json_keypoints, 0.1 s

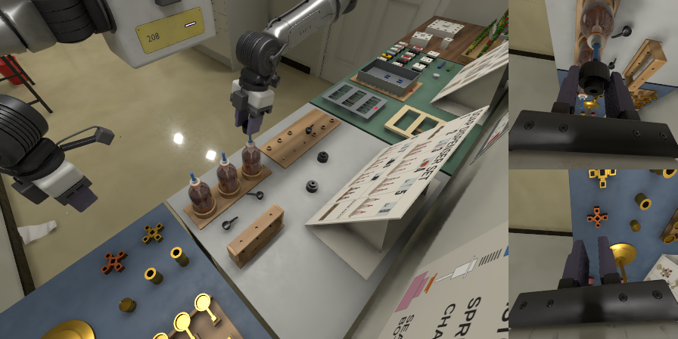R 378 -419 235, 0 0 -100, 97 26 0, 16. L 430 -31 213, 0 -26 -97, 100 0 0, 35. Base. Camera 789 -329 608, -47 41 -78, 69 73 -3
{"right": {"points": [378.0, -418.6, 354.8, 360.4, -423.3, 234.9, 395.2, -414.0, 234.8]}, "left": {"points": [429.9, -0.4, 329.1, 457.2, -31.0, 213.0, 402.5, -31.1, 213.1]}, "base": [0.0, 0.0, 0.000]}

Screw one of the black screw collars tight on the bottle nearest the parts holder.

{"right": {"points": [378.1, -419.0, 355.1, 360.5, -423.7, 235.1, 395.4, -414.4, 235.0]}, "left": {"points": [429.9, -0.2, 323.0, 453.4, -30.9, 207.0, 406.4, -30.9, 207.0]}}
